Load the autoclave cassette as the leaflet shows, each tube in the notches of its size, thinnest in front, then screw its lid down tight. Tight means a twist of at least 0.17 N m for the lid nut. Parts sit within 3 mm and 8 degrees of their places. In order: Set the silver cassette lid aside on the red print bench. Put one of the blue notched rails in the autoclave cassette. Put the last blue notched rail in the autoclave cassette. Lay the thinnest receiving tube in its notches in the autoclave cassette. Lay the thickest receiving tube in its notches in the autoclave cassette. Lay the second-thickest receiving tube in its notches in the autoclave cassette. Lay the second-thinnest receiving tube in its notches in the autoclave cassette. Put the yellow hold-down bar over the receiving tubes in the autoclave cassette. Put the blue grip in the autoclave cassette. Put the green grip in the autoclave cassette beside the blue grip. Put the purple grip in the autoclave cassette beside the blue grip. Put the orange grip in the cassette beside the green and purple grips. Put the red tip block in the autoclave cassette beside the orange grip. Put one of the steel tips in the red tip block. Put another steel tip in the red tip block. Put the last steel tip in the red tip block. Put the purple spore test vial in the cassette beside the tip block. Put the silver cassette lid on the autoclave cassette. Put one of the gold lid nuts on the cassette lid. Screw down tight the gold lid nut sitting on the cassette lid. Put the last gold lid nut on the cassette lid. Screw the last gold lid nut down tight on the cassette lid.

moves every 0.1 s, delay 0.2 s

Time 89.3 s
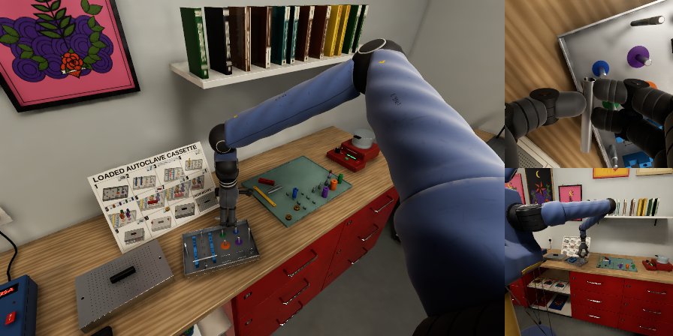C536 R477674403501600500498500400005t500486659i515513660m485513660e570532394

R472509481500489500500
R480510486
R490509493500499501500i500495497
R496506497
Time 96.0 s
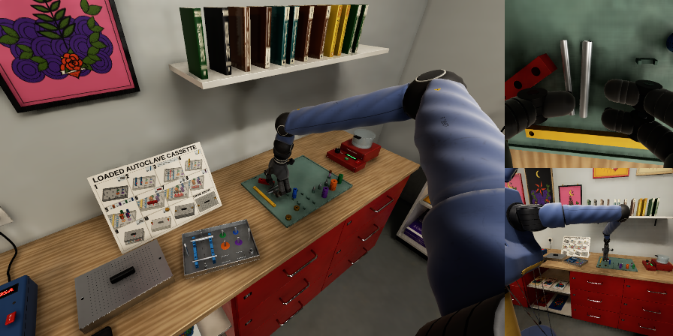C536 R526684459493599512552514416025t500476659i515523660m485523660e607547385

R500503498
hold
hold
Rt500505500i500496500m500496500
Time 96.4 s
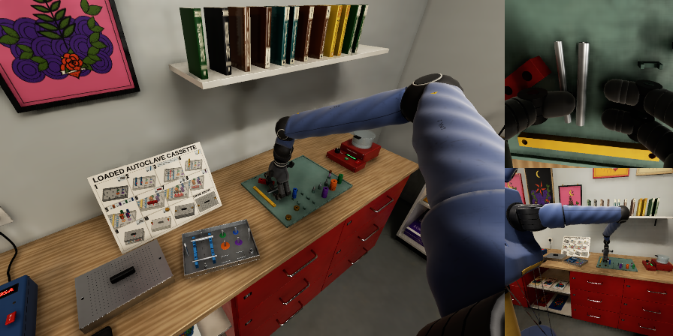C536 R526687459492599512552514416025t500476658i515523660m485523660e606549386

Rt500506500i500495500m500495500
Rm500495500
Ri500495500m500495500
Rt500501501i500495500m500495500
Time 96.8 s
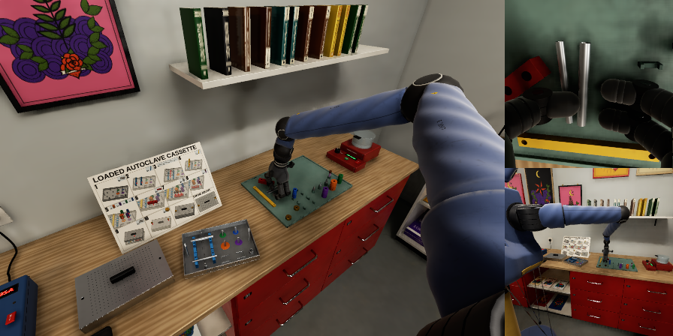C536 R526687459492599512552514416016t500481658i515519660m485520660e606549386

Rt500502501i500495500m500495500
Rt500503501i500495500m500495500
Rt500503500i500495500m500495500
Rt500503500i500495500m500495500
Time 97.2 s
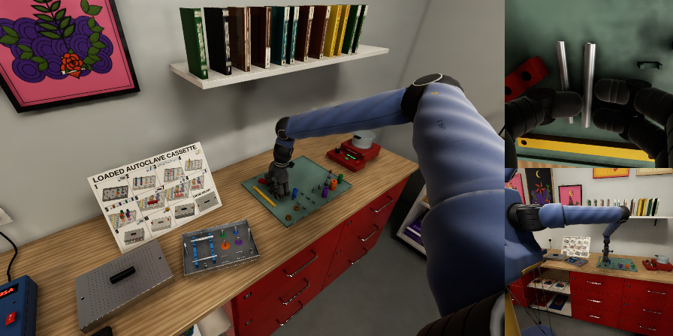C536 R526687459492599512552514416008t500484658i515514660m485514660e606549386

Rt500504500i500495500m500495500
Rt500500499i500499499m500500499
Rt500502498i500498498m500499498
Rt500504496i500497497m500497497
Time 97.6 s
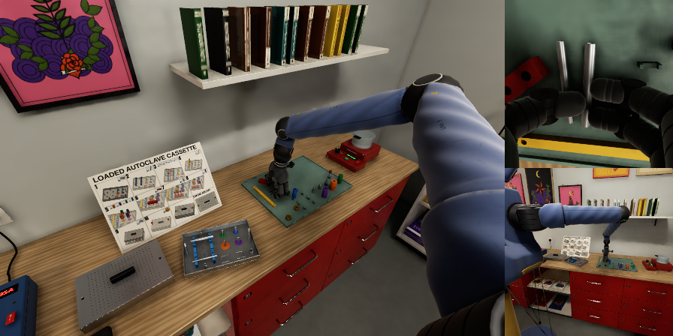C536 R527687459492599512552514416002t500485659i515510661m485510661e606549386

hold
Rt500505498i500496498
hold
hold
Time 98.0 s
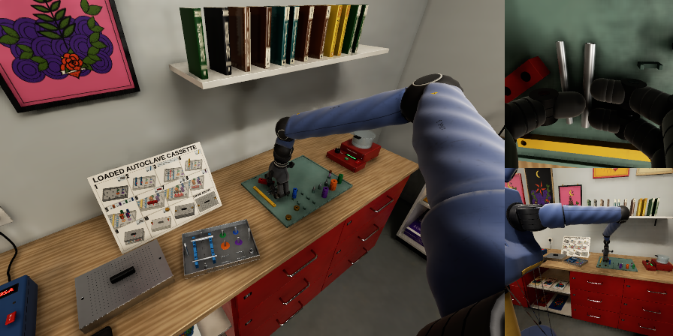C536 R526687459492599512552514416003t500485658i515510660m485511660e606549386

R499491498
R497482497
R489475490
R479474479
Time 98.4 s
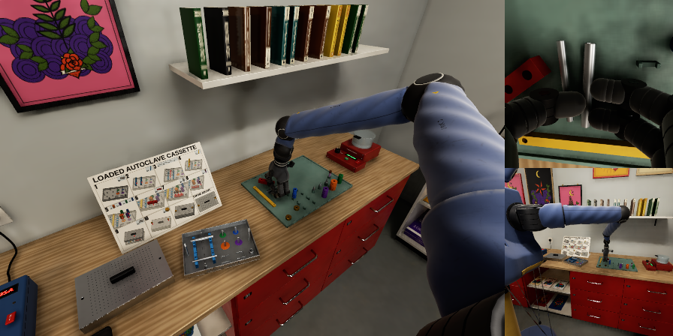C536 R526685458492599512552514416003t500485659i515510660m485511660e607549385

R467479467499502499500e489492504
R459487459497504499500e482493507
R455495453497505499500e475499510
R453499451497505499500e471500511
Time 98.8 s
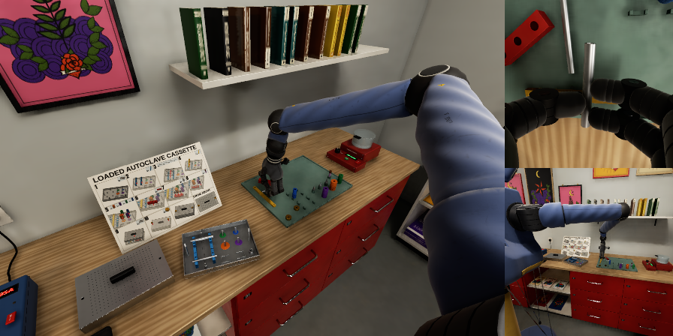C536 R516676449493599512551514415003t500485659i515510660m485511660e606545385

R453499450497505499500
R453498450496505499500
R454497449496506499500
R454497449496506499500e461503511
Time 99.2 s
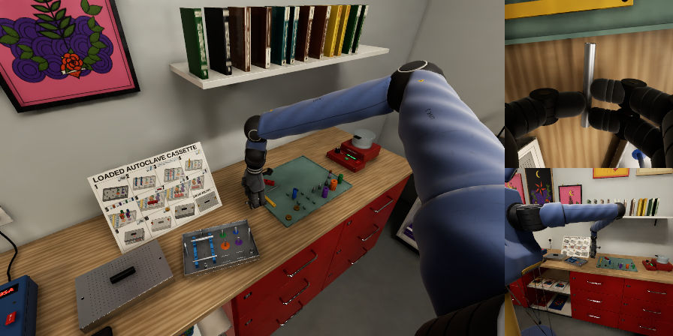C536 R497676429495600509544510411003t500485659i515510660m485511660e596543389

R454497449497505498500e459500510
R453498450497505498500e455504510
R453498450497505499500e455506508
R455496453497505499500e455502506
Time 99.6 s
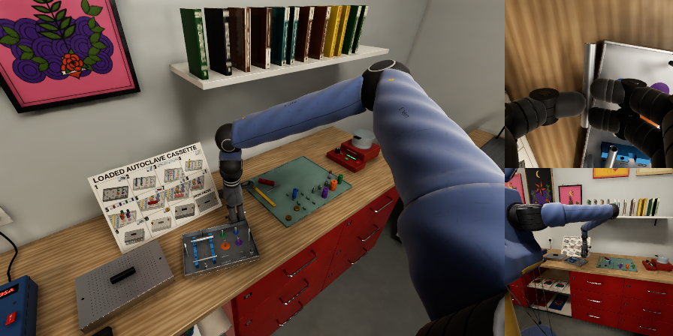C536 R479675408498600505537505407003t500485659i515510660m485511660e580543394

R460500456497504499500
R463500461498503499500
R471505469
R477508476499501500500
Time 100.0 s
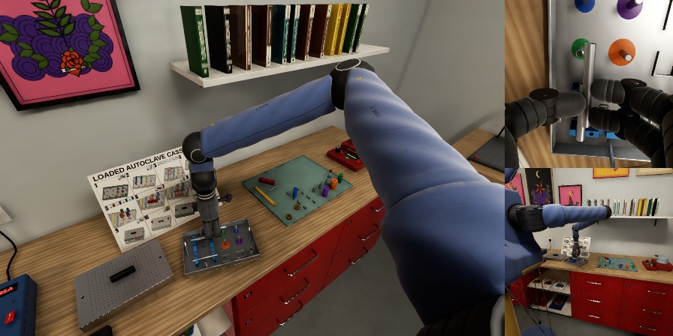C536 R461674389500600501530501405003t500485659i515510660m485511660e562544397

R486508485
R493507492
R498504497
R499501498
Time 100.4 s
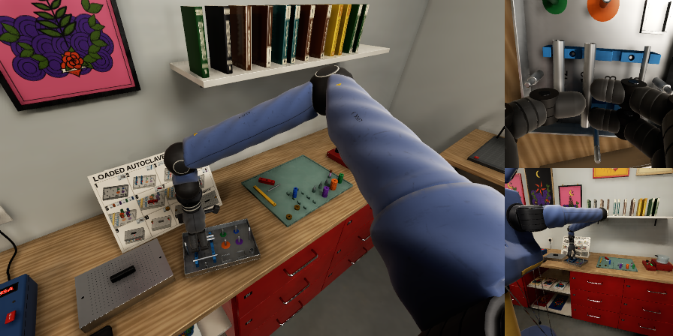C536 R453678381500600500529500404003t500485659i515510660m485511660e550547397

hold
Rt500505496m500497499
hold
R500501500
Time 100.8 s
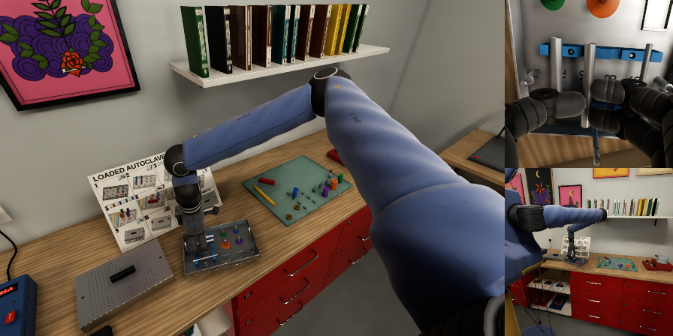C536 R453679380500600500529500404003t500485659i515510660m485511660e549548397

R500502502
R500503501
R499502499
R499503498
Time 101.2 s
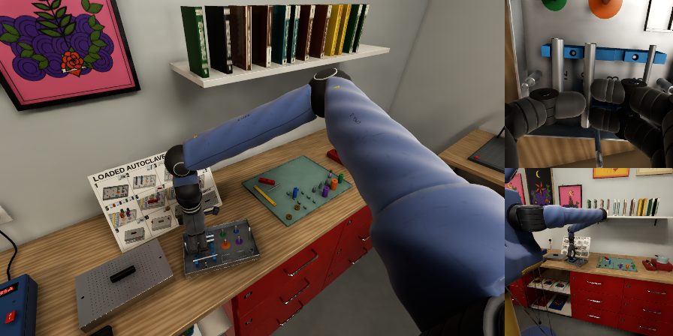C536 R453679381500600500529500404003t500486658i515511660m485511660e550549397

R500502499
R500501499
hold
hold
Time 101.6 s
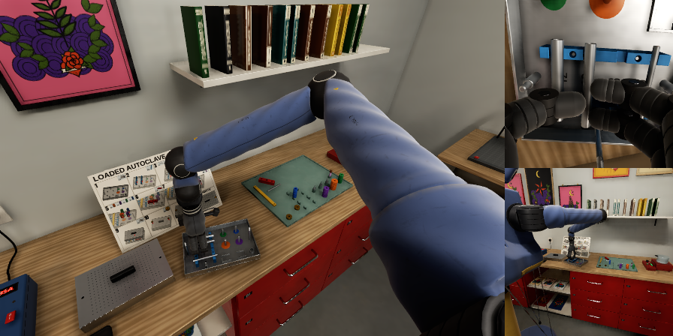C536 R453681381500600500529500404003t500486658i515511660m485511660e549550397

hold
Rt500503498i500498499m500498499
Rt500500501i500499500m500499500
Rt500498500i500502500m500502500
Rt500497500i500503500m500503500
Rt500497499i500505500m500505500
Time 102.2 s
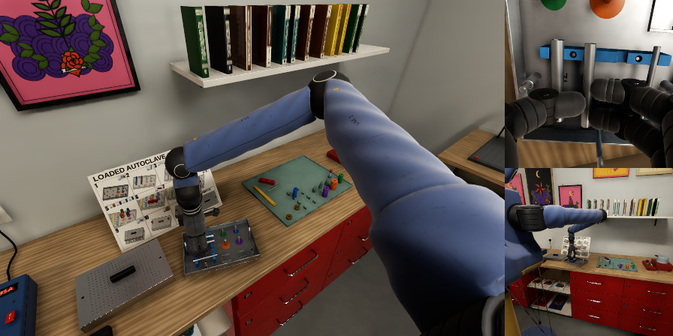C536 R453681381500600500529500404003t500485659i515510660m485511660e549550397

Rt500499500
hold
hold
hold
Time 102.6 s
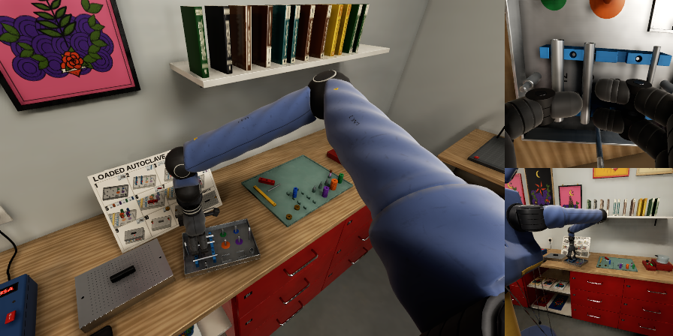C536 R453681381500600500529500404010t500483658i515515660m485515660e549550397

hold
R499494499e500495500
R499485500
R504476505
R512471513
R523472526501498501500t500497500i500503500m500503500
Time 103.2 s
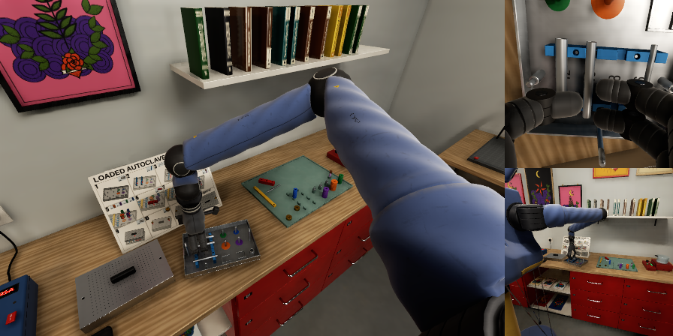C536 R453678382500600500529500404010t500483658i515516660m485516660e549548397

R534480537501496501500e541485496
R542488544501494501500
R543492548502493501500
R543496548503492501500
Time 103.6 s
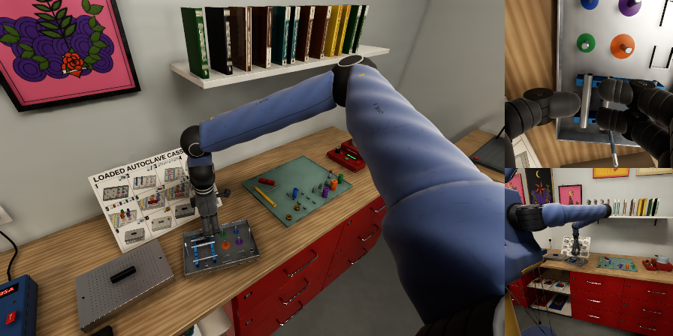C536 R464669394499600501533501406015t500480658i515518660m485518660e562541396

R543498548503492501500e543497492
R543499548503492501500
R544499549504492501500
R545500549504492501500
